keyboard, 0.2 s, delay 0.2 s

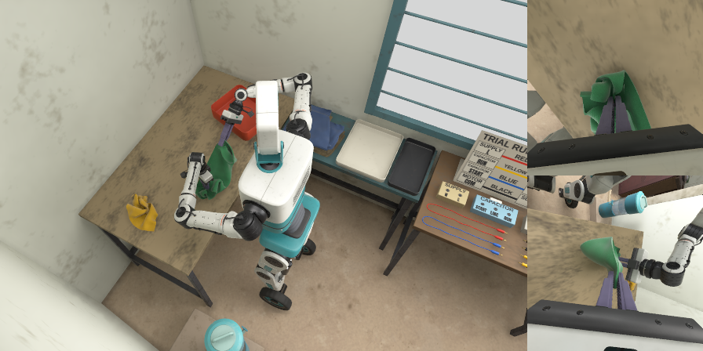R -274 1596 1159, -41 64 -65, -39 -77 -50, 9. L -370 1768 1014, 0 100 0, -66 0 75, 4. Base. Camera 2596, -4 85 52, 100 4 0

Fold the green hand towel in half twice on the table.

R> x1 L> z2
